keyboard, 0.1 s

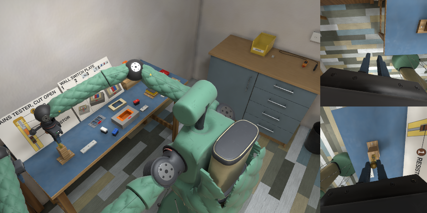R -566 996 789, 0 100 0, -81 0 58, 18. L -670 1004 544, 0 100 0, 81 0 58, 20. Camera 1987, 0 69 73, 100 0 0

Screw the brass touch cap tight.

R> z15
